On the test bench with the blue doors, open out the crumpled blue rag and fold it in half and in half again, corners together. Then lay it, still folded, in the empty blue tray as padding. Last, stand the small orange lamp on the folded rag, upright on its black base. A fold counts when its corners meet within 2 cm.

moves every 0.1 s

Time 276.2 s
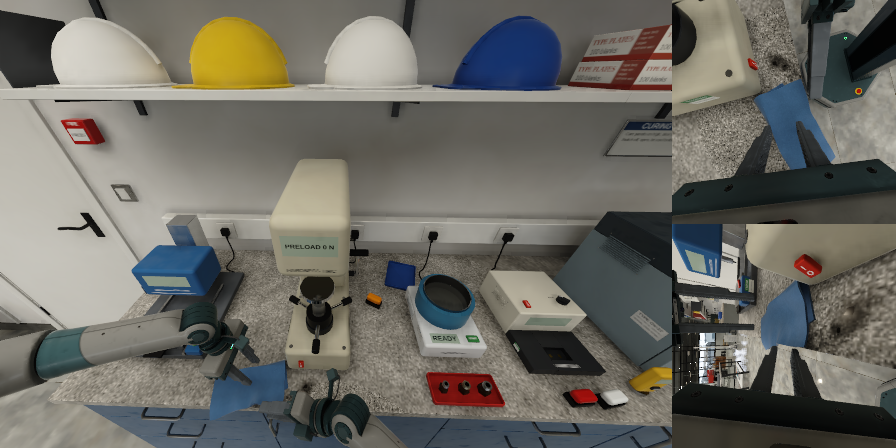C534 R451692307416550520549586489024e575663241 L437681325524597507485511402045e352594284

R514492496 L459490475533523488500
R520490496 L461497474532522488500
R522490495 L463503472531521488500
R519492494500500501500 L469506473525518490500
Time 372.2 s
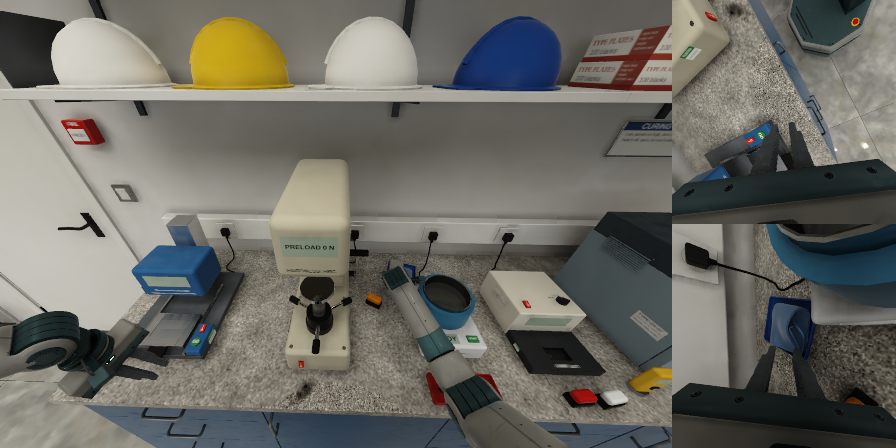C534 R560681421519568571482573435032e573644293 L387657317511596524462526411019e333555240

R499476489
hold
hold
hold
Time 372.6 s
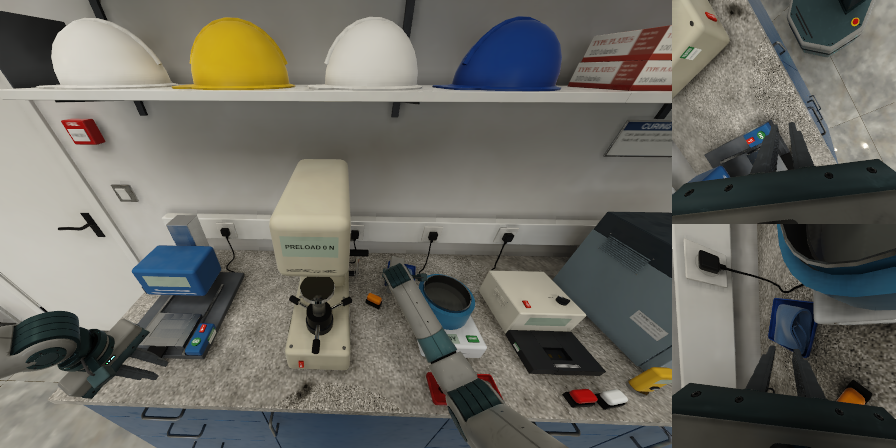C534 R560677419519568571482573434032e574645292 L387657317511596524462526411019e333555240

hold
hold
R497495494495491495540e512494506
R493492488490481489540e522490509
R491489483485474485540e529485513
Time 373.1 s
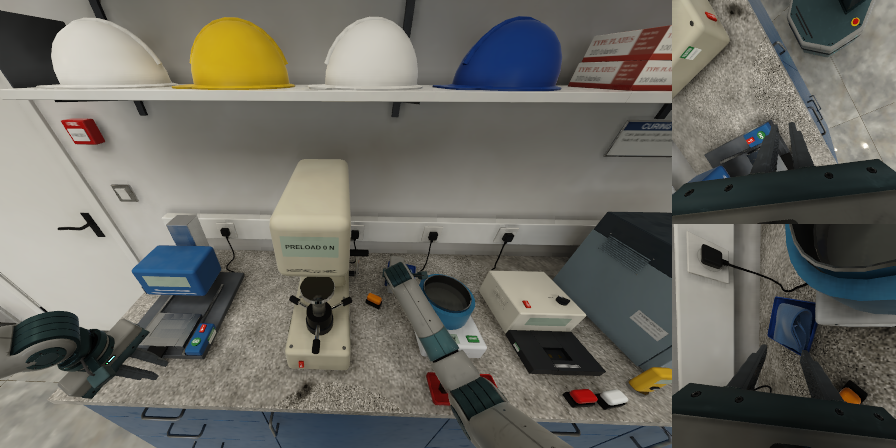C534 R559676418517570569490571431072e577644293 L387657317511596524462526411019e333555240

R489490480483470483520e528483515
R489490480482469483500e526480518
R489490479482469482500e523478519
R489490479482469482500
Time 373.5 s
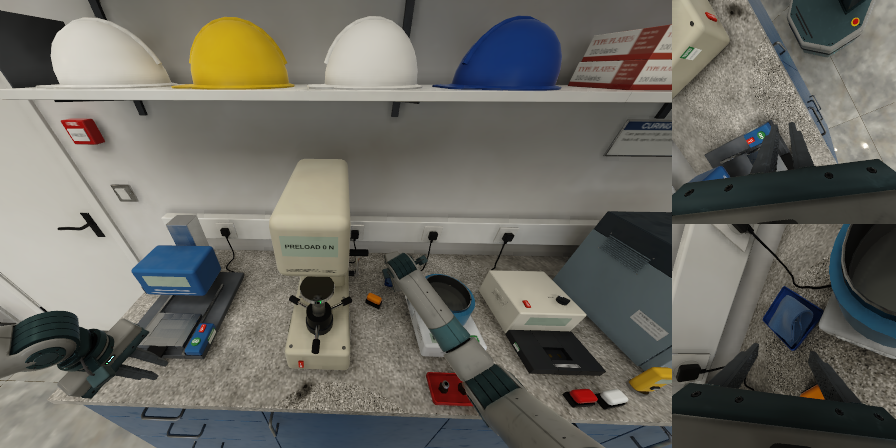C534 R555672413511579560526556422092e585639297 L387657317511596524462526411019e333555240

R488492479482469482500
R487494478482469482500
R485496476482468483500
R483499475482469483500
